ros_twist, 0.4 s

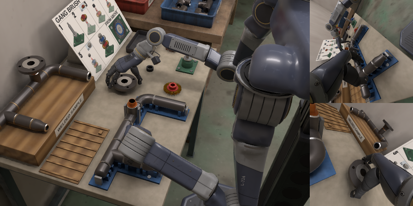R 563 -167 20, 9 7 -99, 81 58 11, 96, tips 15 -17 120, 21 108 123, 4 110 123, -12 109 120, -28 107 100. L 378 199 94, 34 0 -94, 0 100 0, 46, tips 15 -17 124, 23 -77 125, 6 -78 125, -10 -40 65, -21 -39 59. Base. Camera 145 749 880, 21 -69 -69, -95 -32 2

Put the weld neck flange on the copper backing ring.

right_twist: {linear: {x: -0.011, y: -0.011, z: 0.007}, angular: {x: -0.04, y: 0.02, z: 0.00}}
right_gripper: {position: 0.096}
right_thumb: {thumb_x: 0.001, thumb_y: -0.002, thumb_z: -0.001}
right_index: {index_x: 0.000, index_y: 0.004, index_z: -0.002}
right_middle: {middle_x: 0.000, middle_y: 0.000, middle_z: 0.000}
right_ring: {ring_x: 0.000, ring_y: 0.000, ring_z: 0.000}
right_little: {little_x: 0.000, little_y: 0.005, little_z: -0.003}
left_twist: {linear: {x: 0.000, y: 0.000, z: 0.000}, angular: {x: 0.00, y: 0.00, z: 0.00}}
left_gripper: {position: 0.045}
left_thumb: {thumb_x: 0.000, thumb_y: 0.000, thumb_z: 0.000}
left_index: {index_x: 0.000, index_y: 0.000, index_z: 0.000}
left_middle: {middle_x: 0.000, middle_y: 0.000, middle_z: 0.000}
left_ring: {ring_x: 0.000, ring_y: 0.000, ring_z: 0.000}
left_little: {little_x: 0.000, little_y: 0.000, little_z: 0.000}
cmd_vel: {linear: {x: 0.000, y: 0.000}, angular: {z: 0.000}}
